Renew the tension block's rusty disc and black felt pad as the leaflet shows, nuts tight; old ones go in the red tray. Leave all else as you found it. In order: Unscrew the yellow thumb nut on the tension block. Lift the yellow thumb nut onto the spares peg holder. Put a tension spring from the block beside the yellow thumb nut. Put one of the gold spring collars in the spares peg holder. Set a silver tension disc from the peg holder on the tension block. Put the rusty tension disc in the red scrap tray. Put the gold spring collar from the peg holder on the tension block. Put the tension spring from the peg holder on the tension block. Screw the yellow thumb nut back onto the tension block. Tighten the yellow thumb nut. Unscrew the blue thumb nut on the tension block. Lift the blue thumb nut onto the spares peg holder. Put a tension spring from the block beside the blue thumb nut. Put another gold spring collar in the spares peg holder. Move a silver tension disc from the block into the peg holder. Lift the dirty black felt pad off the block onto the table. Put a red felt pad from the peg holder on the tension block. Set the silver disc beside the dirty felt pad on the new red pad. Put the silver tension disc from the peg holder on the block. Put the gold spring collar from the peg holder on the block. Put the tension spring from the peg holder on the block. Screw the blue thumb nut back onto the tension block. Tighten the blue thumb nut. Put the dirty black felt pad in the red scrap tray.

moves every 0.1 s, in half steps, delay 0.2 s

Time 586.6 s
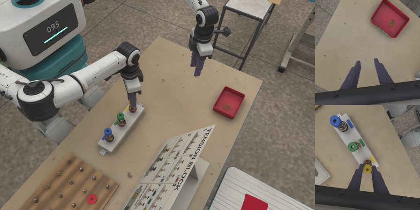C556 R480710396500600500474500597027e429633342 L545700432501600501521501402044e507626496

R500500500500602500500e500486502
R500500500500602500500e500490502
R500500500500602500500e500490502
R500500500500602500500
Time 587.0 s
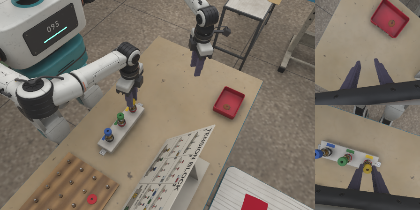C556 R481710396500600500546500589027e429631342 L545700432501600501521500402044e507626496

R500500500500602500500
R500500500500602500500
R500500500500602500500
R500500500500602500500
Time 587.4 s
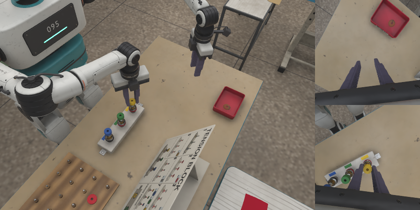C556 R481710396500600500595500531027e429629343 L545700432501600501521501402044e507626496

R500500500500602500500
R500500500500602500500e499482506
R500500500500602500500
R500500500500602500500
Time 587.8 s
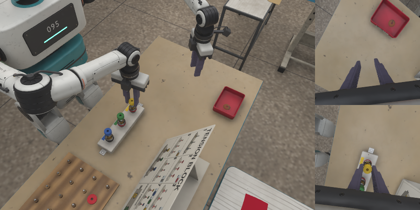C556 R481710396500600500589500455027e429627343 L545700432501600501521501402044e507626496

R500500500500602500500
R500502500500602500500
R500500500500602500500
R500500500500602500500
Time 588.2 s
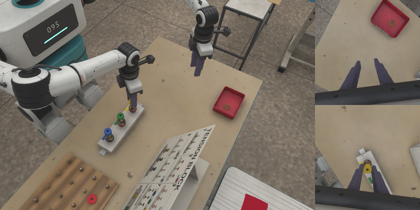C556 R481710395500600500532500405027e429623344 L545700432500600501521501402044e507626497

R500500500500602500500e499478512
R500500500500602500500
R500500500500602500500
R500500500500602500500
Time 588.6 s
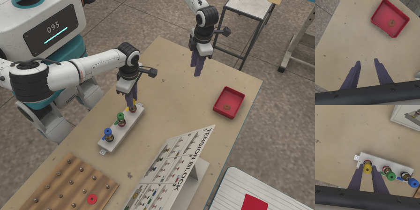C556 R481710395500600500456500410027e429620346 L545700432500600501521501402044e507626497

R500502500500602502500
R500502500500602502500
R500502500500602500500
R500502500500602500500
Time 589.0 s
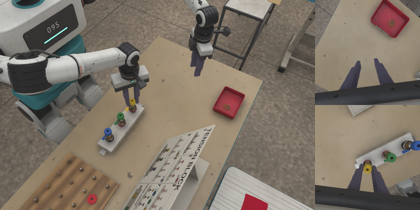C556 R480710395500600500406500467027e429615349 L545700432501600501521501402044e507626496

R500502500500592500500
R500502500500578500500
R500502500500560500500
R500502500500542500500
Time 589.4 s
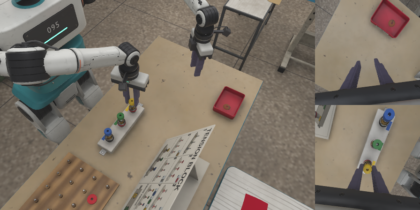C556 R480710396500600500408500538027e428611352 L545700432501600501521501402044e507626496

R500502500500522500500
hold
hold
R500502500500498500515
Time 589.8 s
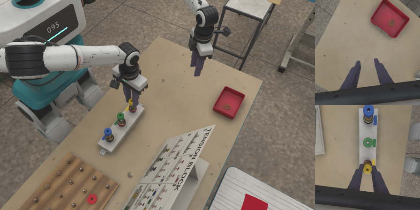C556 R480710396500600500421500561027e428609354 L545700432501600501521501402044e507626496

R500502500500498500510
hold
hold
R500498500500496500500
R500498500500484500500
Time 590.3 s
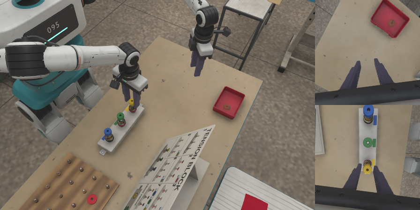C556 R480710396500600500421500561037e428609354 L545700432500600501521501402044e507626496

R500500500500468500500
R500500500500448500500
R500500500500430500500
R500500500500414500500
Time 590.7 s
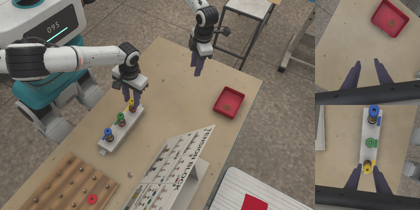C556 R480710396500600500414500551037e428610353 L545700432501600501521501402044e507626497

R500500500500404500500
R500500500500400500500
R500500498500398500500
R500500498500398500500e502514490
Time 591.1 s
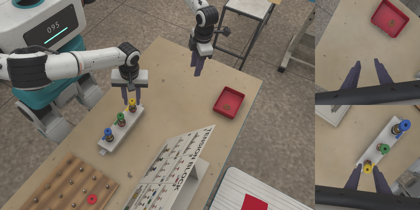C556 R480710395500600500400500490037e428614350 L545700432501600501521501402044e507626497

R500500500500398500500
R500500500500398500500
R500500502500398500500
R500500500500398500500
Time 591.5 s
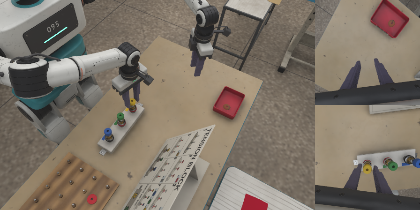C556 R480710395500600500436500423037e429618347 L545700432501600501521500402044e507626496

R500500500500398500500
R500500500500398500500
R500500500500398500500
R500502500502398500500
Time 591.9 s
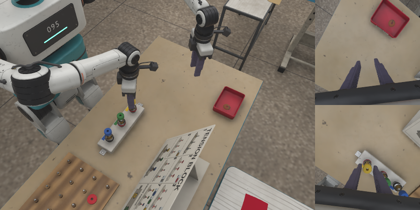C556 R481710395500600500509500400037e429622345 L545700432500600501521501402044e507626496

R500500500502398500500
R500500500500398500500
R500500500500398500500e500506500
R500502500500398500500
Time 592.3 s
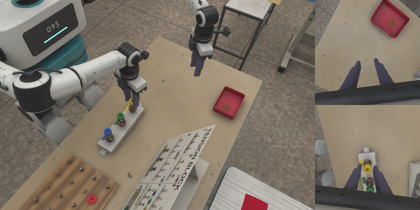C556 R481710395500600500577500436037e429626343 L545700432501600501521501402044e507626497

R500500500500398500500
R500498500500398500500
R500500500500398500500
R500502500500398500500
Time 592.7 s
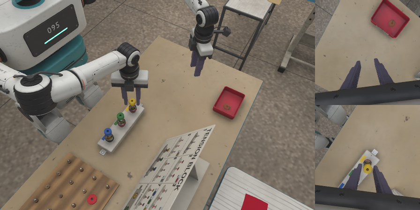C556 R481710396500600500600500508037e429628343 L545700432500600501521501402044e507626497

R500502500500400500500
R500500500500400500500
R500500500500398500500e502502500
R500500500500398500500
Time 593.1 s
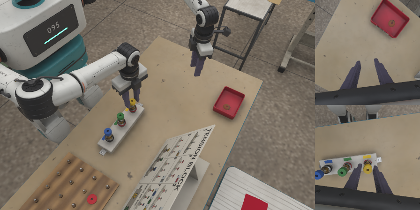C556 R481710396500600500565500576037e429631342 L545700432501600501521501402044e507626497

R500500500500400500500
R500500500500408500500
R500500500498420500500
R500500500498440500500
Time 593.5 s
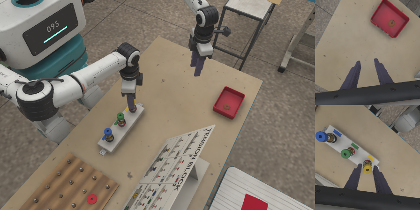C556 R480710396500600500494500600037e429632342 L545700432501600501521500402044e507626496

R500500500500460500500
R500500500500480500500
R500500500500494500500
hold
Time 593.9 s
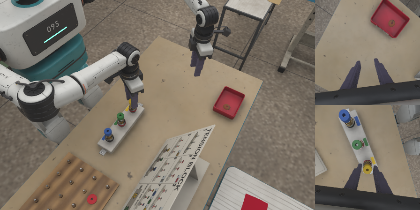C556 R480710396500600500449500586037e429633342 L545700432501600501521501402044e507626496

R500500500500500500478
hold
hold
hold
hold
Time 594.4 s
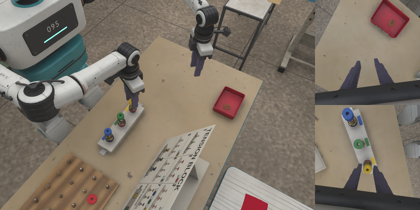C556 R480710396500600500446500584037e429633342 L545700432501600501521501402044e507626496

hold
R500500500500504500500
R500500500500516500500
R500500500500532500500
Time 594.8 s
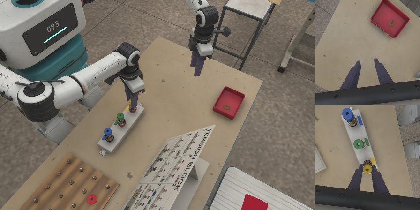C556 R480710396500600500446500584027e429633342 L545700432501600501521501402044e507626496

R500500500500552500500
R500500500500570500500
R500500500500586500500
R500500500500596500500e500488502
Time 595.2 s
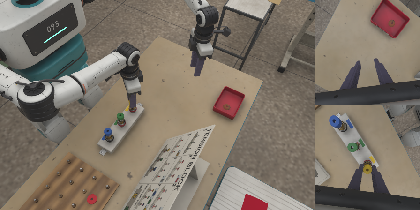C556 R480710396500600500475500597027e429633342 L545700432501600501521501402044e507626496

R500500500500600500500e501486504
R500500500500602500500e500488502
R500500500500602500500
R500500500500602500500
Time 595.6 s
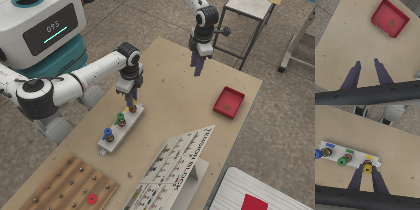C556 R481710396500600500546500589027e429631342 L545700432500600501521501402044e507626496

R500500500500602500500
R500500500500602500500
R500500500500602500500
R500500500500602500500
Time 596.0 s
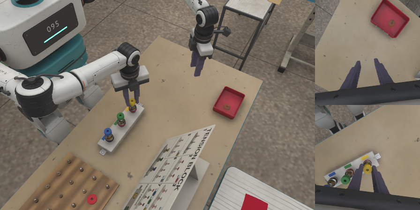C556 R481710396500600500595500531027e429629343 L545700432501600501521501402044e507626496

R500500500500602500500e499482506
R500500500500602500500
R500500500500602500500
R500500500500602500500
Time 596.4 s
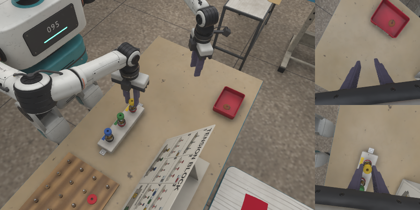C556 R481710396500600500589500455027e429627343 L545700432500600501521501402044e507626496

R500500500500602500500
R500500500500602500500
R498500500500602500500
R498500500500602500500
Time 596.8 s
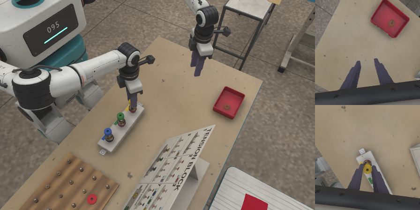C556 R481710395500600500532500405027e429624344 L545700432501600501521501402044e507626497

R498500500500602500500
R498500500500602500500e499478512
R498500502500602500500e501476515
R498500502500602500500e501478513
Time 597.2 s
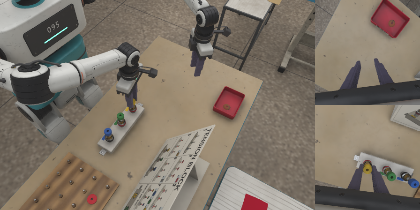C556 R481710395500600500456500410027e429621346 L545700432500600501521501402044e507626497

R498500502500602500500e501480513
R500500502500602500500e499480514
R500500502500602500500
R500500502500600500500
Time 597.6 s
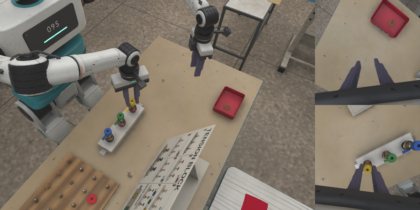C556 R480710395500600500405500467027e429616348 L545700432501600501521501402044e507626496

R500500502500592500500
R500500502500580500500
R500500502500560500500
R500500500500540500500
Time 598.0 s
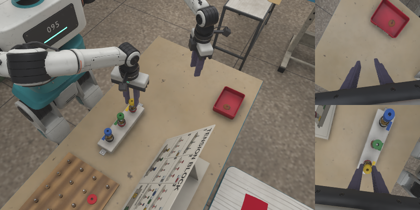C556 R480710396500600500408500538027e429612352 L545700432500600501521501402044e507626496

R502500500500520500500
R502500500500506500500
hold
hold
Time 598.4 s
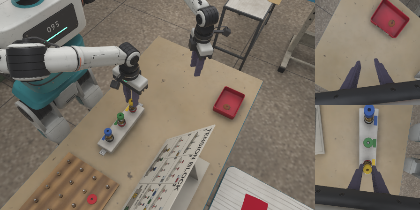C556 R480711396500600500421500561027e428610353 L545700432501600501521501402044e507626496

R502500500500500500514
R502500500500500500510
hold
R500500500
R498500500500492500500
R500500500500478500500
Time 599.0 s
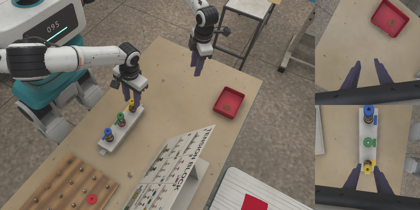C556 R480710396500600500421500561041e428609354 L545700432501600501521501402044e507626497

R500500500500460500500
R500500498500442500500
R498500500500424500500
R500500500500410500500
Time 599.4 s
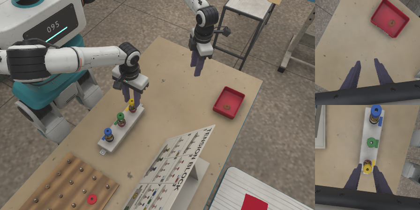C556 R480711396500600500412500547037e429611353 L545700432501600501521501402044e507626497

R500500500500404500500
R500500498500404500500
R500502500500402500500
R500500502500402500500
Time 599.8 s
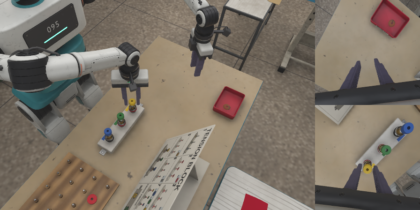C556 R480710395500600500401500484037e429615349 L545700432501600501521501402044e507626497

R500500500500402500500
R500500500500402500500
R500500498500402500500
R500500500500402500500
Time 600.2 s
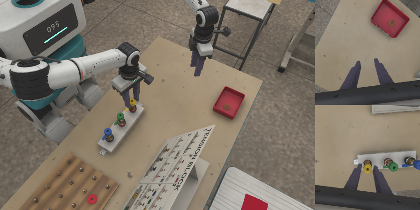C556 R480710395500600500439500421037e429619347 L545700432501600501521501402044e507626497

R500500500500402500500
R500500500500402500500e501510496
R500500500500404500500e500508498
R502500500500404500500e501512496
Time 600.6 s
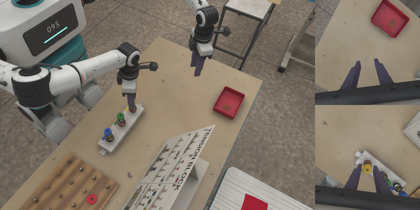C556 R481710395500600500509500400037e429623345 L545700432501600501521501402044e507626497

R500500502500402500500e501514496
R500502500500402500500e501512496
R500502500500402500500
R500500500500402500500
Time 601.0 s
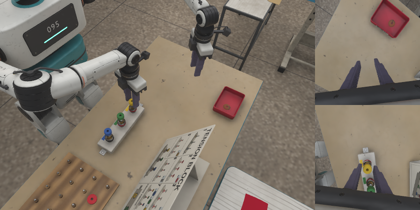C556 R481710395500600500574500433037e429626344 L545700432501600501521501402044e507626497

R498500500500402502500
R500500500500402502500
R500500500500408500500
R500500500500418500500
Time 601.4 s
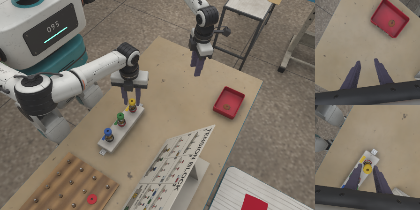C556 R481711396500600500600500502037e429628343 L545700432501600501521501402044e507626496

R500500500500434500500
R500500500500452500500
R500500500500470500500
hold
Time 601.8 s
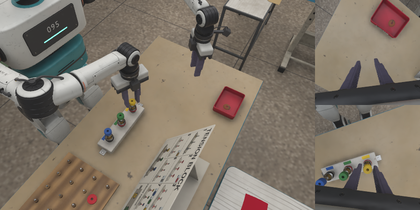C556 R481711396500600500580500560037e429631342 L545700432501600501521501402044e507626496

R500500498500498500500
hold
R500500500500500500478
hold
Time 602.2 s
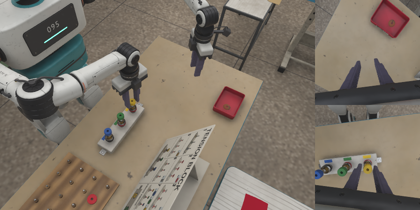C556 R481711396500600500571500570037e429631342 L545700432500600501521501402044e507626496

hold
hold
hold
hold
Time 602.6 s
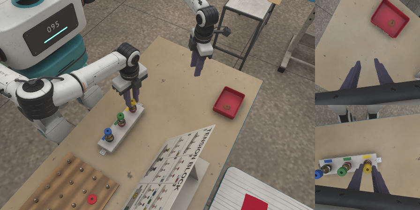C556 R481711396500600500571500570027e429631342 L545700432500600501521501402044e507626496

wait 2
R500500500500510500500
R500500500500522500500
R498500500500536500500
R498500500500548500500
R498500500500560500500e501488504
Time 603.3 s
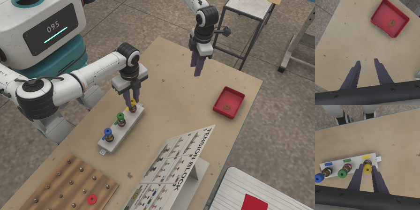C556 R481711396500600500579500561027e429631342 L545700432501600501521501402044e507626496

R498500500500566500500
R498500500500568500500
R500500502500570500500
R500500502500570500500
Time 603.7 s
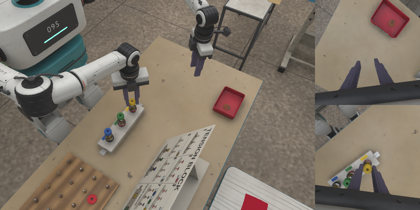C556 R481711396500600500598500520027e429629343 L545700432500600501521501402044e507626496

R500500500500568500500
R500500502500568500500
R500500502500570500500
R500500502500570500500
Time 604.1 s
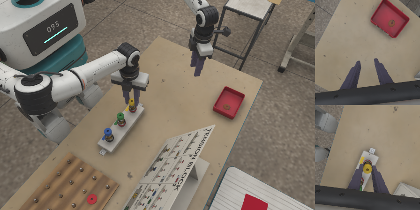C556 R481711396500600500595500467027e429628343 L545700432501600501521501402044e507626496

R500500500500570500500e499486504
R498500500500570500500e499486504
R498500500500570500500e499490504
R500500500500564500500e500490502
